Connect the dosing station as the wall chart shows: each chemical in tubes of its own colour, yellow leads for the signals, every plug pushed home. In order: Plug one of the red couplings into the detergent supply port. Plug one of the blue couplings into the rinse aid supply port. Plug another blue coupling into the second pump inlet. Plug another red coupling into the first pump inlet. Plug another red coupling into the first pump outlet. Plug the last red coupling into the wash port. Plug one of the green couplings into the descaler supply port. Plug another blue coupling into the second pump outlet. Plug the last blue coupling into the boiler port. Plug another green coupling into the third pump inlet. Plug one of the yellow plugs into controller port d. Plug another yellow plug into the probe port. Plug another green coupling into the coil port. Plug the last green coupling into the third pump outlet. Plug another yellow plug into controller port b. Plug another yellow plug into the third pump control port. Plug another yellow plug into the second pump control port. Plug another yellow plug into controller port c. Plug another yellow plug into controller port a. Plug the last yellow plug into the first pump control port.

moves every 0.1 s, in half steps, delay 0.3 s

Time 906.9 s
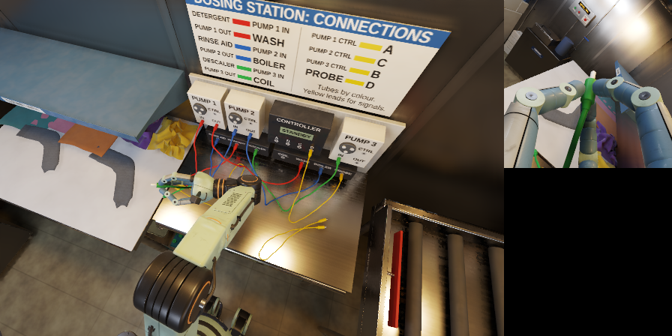C561 R432659323400494508509475597012t500488646i513507646m487508646e465615253

R486434519506530523500
R486432521508530523500
R486430523510530523500
R486424523510530523500
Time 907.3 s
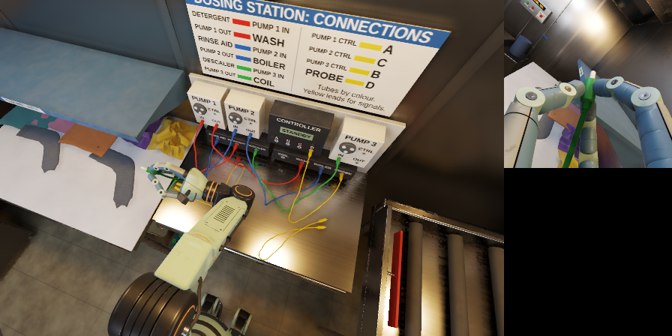C561 R429644327407477530535476591012t500488646i513507646m487508646e461610243

R490418525512530521500
R492414525512528519500t500504498i495498498m509494495
R492410527511526517500
R492410525511522513500
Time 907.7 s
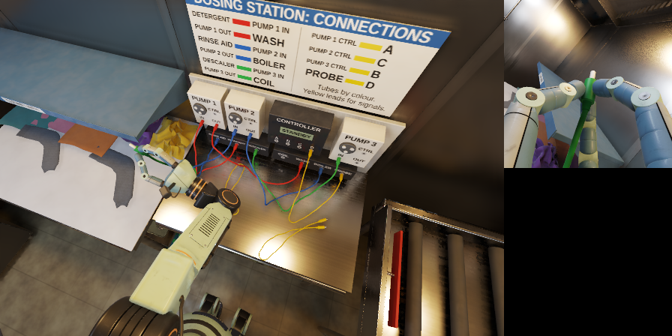C561 R427628333421459546558478579012t500488646i513507646m487508646e456607235

R492414527509520511500
R492422527509518511500
R492432523507514509500
R494444520504510504500
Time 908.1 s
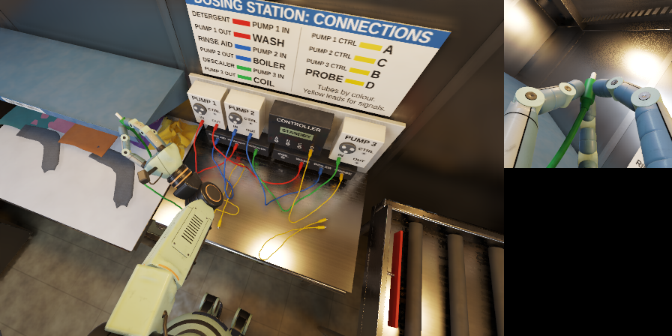C561 R426608339436446555573479565011t500487646i512507646m488507646e453605227

R497456514504506502500
R497470508502504502500
R498484504t500503499i498500499m505497497
hold
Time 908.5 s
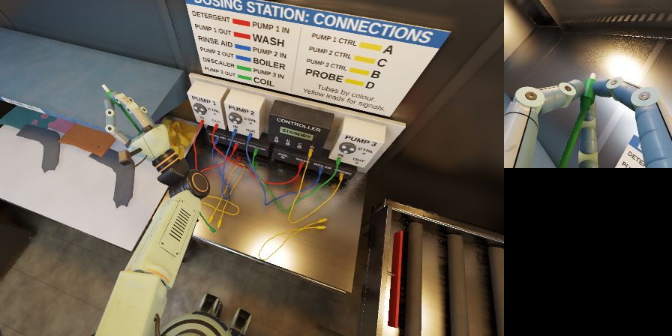C561 R424594344444441558579480557011t500487646i513507646m488507646e452604225

R500500500i498499499
hold
hold
hold
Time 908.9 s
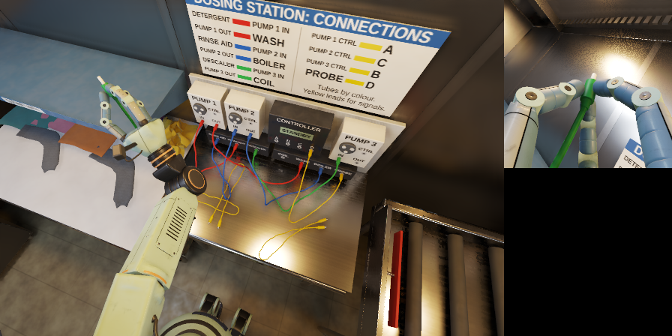C561 R424591344445440558580480556012t500487646i513507646m488507646e452604224

hold
hold
hold
hold
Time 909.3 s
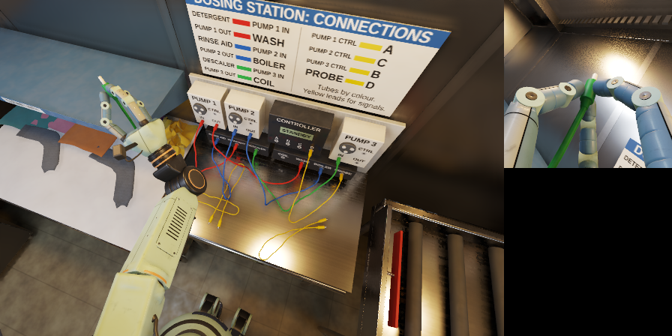C561 R424591344445440558580480556012t500487646i513507646m488507646e452604225

hold
hold
hold
hold
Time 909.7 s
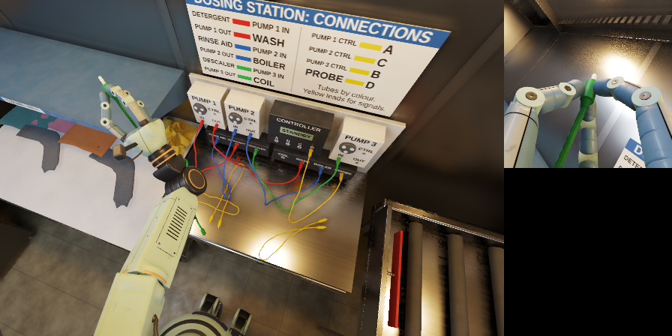C561 R424591344445440558580480556012t500487646i513507646m488507645e452604225

hold
hold
hold
hold
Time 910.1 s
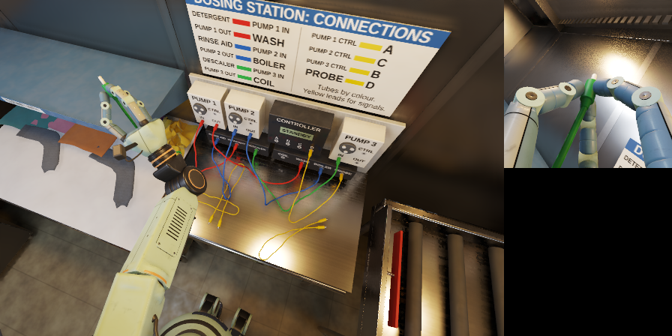C561 R424591344445440558580480556012t500487646i513507646m488507645e452604225

hold
hold
Rm505498498
hold
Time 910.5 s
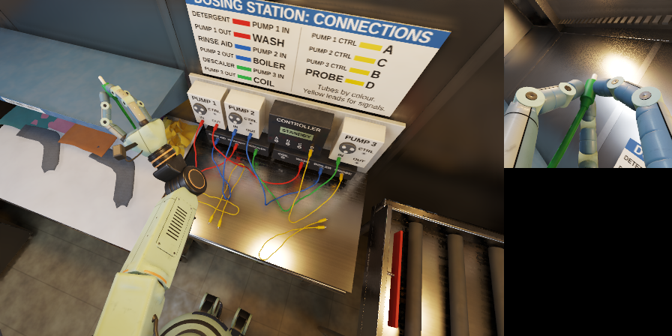C561 R424591344445440558580480556012t500487646i513507646m488507645e452604225

hold
hold
hold
hold
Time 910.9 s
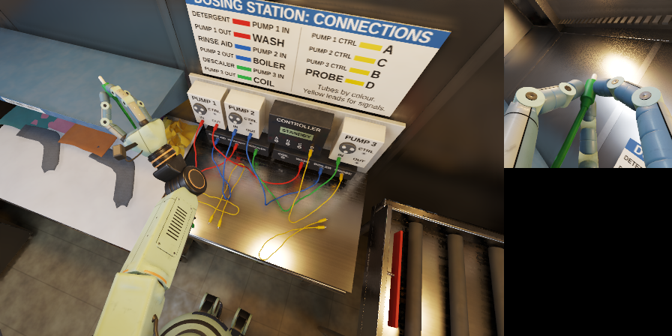C561 R424591344445440558580480556012t500487646i513507646m488508646e452604225

hold
hold
hold
hold
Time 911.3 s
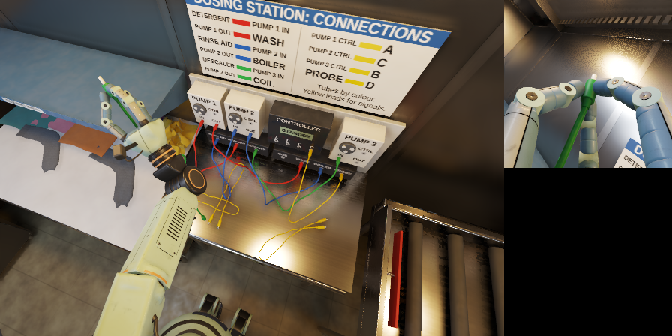C561 R424591344445440558580480556012t500487646i513507646m488508646e452604225

hold
hold
hold
hold
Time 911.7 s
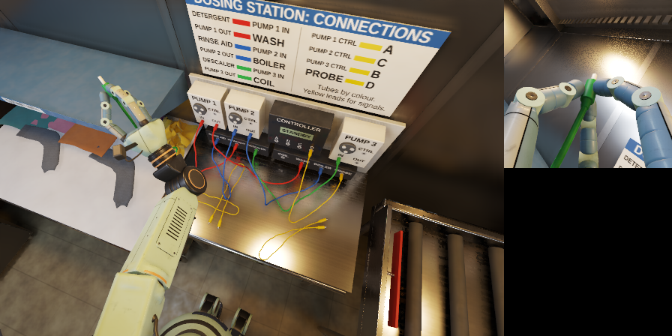C561 R424591344445440558580480556012t500487646i513507646m488508646e452604225

hold
hold
hold
hold
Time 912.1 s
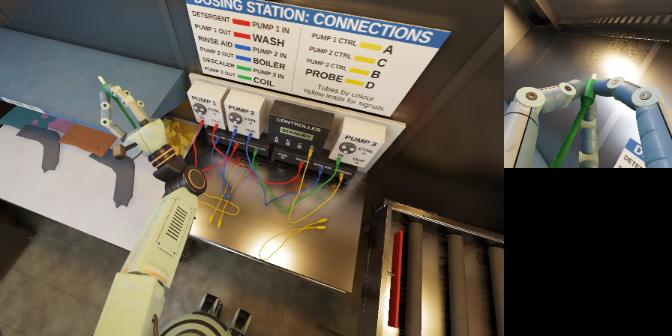C561 R424591344445440558580480556012t500487646i513507646m488508646e452604225

hold
hold
hold
hold
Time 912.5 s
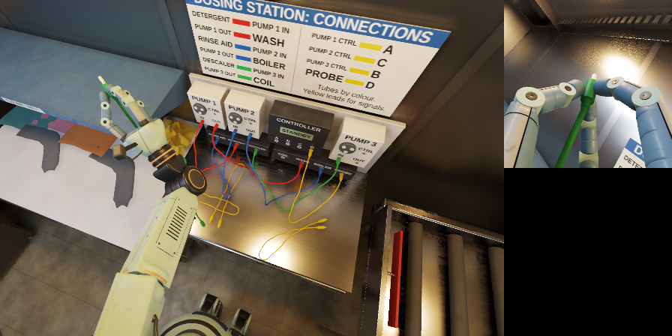C561 R424591344445440558580480556012t500487646i513507646m488508646e452604225

hold
hold
hold
hold
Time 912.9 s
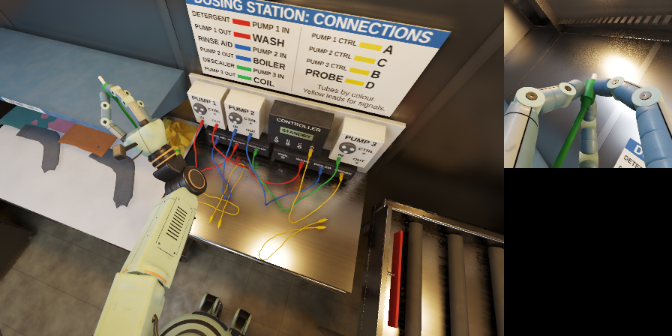C561 R424591344445440558580480556012t500487646i513507646m488508646e452604225

R502494498
R504490494500502500500t500504498i498498499m504496497
R509490491
R515490489500504500500
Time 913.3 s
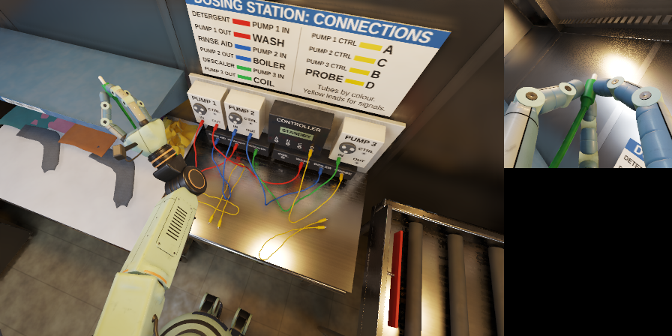C561 R424591344445440558580480556012t500487646i513507646m488508646e452604225

R521488488500506500500
R525490484500506500500
R534490483500508500500
R540490483502508500500
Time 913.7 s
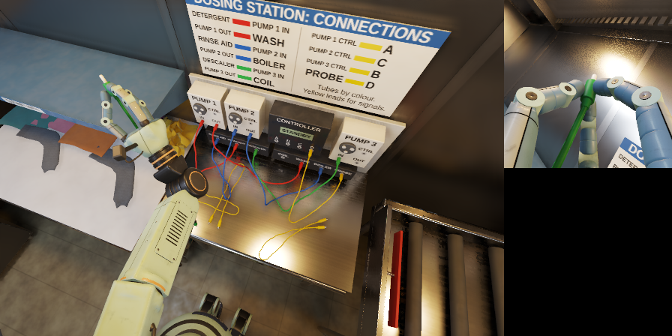C561 R427589343446440560582480554012t500487646i514507646m488507645e452604222

R546490482502510500500
R550492480500512500500
R558494479500514500500
R566494478500514500500
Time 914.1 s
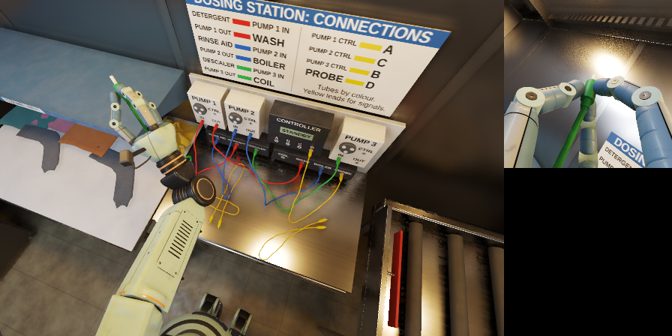C561 R435587339450440562585480549012t500487646i514507646m488507645e451603217

R572494476500516502500t500504498i497498499
R574496474500516502500t500505497i496498498m505496497
R579494469500518500500t500506497i495498498m506496497
R585496467500520500500
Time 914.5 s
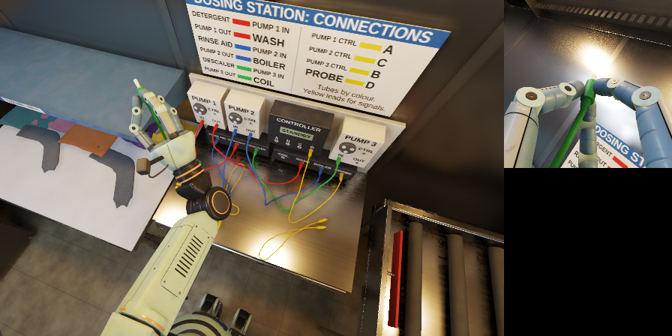C561 R449585334456440567589480540012t500487646i514507646m488507645e448603212

R587498469502520500500
R587496471502518500500i495497498
R584496475500518502500
R584498475500520502500
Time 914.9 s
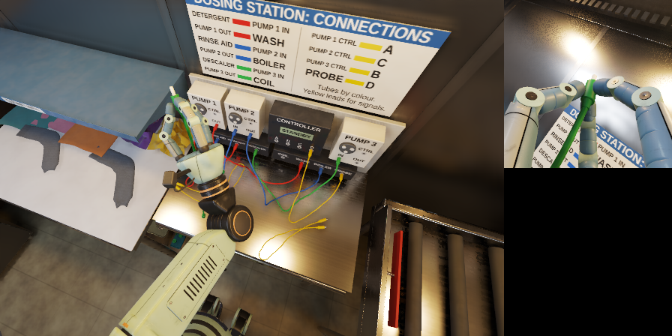C561 R467584327466440572594480528011t500488645i513507646m488507645e444603209

R580500475502520500500
R581502473502518500500
R585502471502518502500
R587502473500520502500
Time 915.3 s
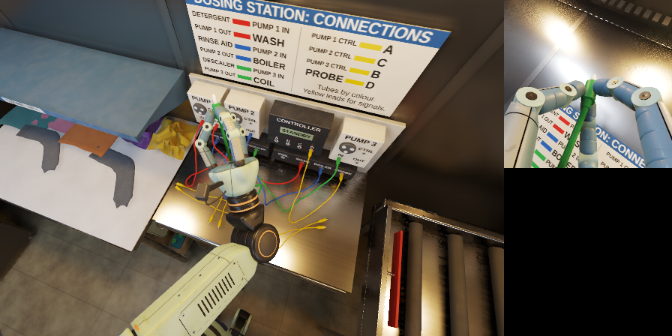C561 R486584321476440576597480515011t500488645i513507646m488507645e442603212

R589502473500520500500
R589504473502520500500
R586506477502518502500
R584504477502518502500
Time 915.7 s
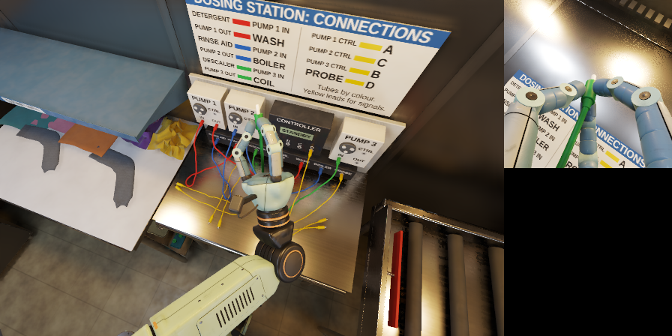C561 R505584315487440579598480501011t500488645i513507646m488507645e443603216

R583504473500520500500
R585506471500520500500
R585506471502520500500t500504498i496498498m506497497
R582506475502520500500
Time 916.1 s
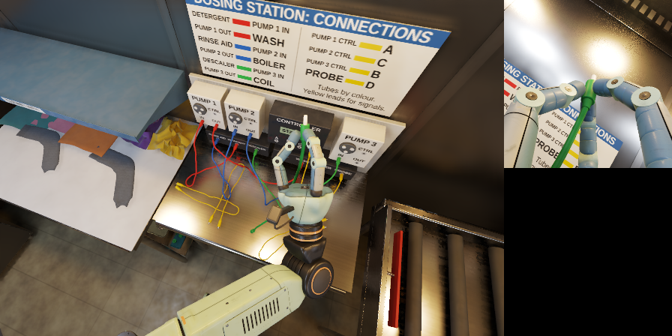C561 R524585310497439579597480488011t500488645i513507646m488507645e449604221

R580508477500518502500
R578510477500518502500t500505498i495497498m507496497
R574512476502516500500t500503499i497499499m504498498
R568510480502516500500
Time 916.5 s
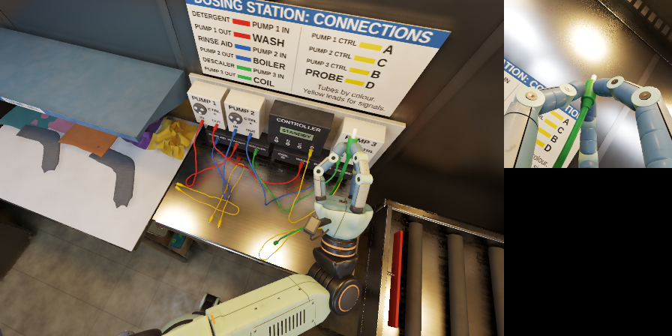C561 R542587303508439579594479474011t500488645i513507646m488508645e457604224

R562510483500514500500
R555510487500512500500m505497498
R551508488502512500500
R545508492502510500500
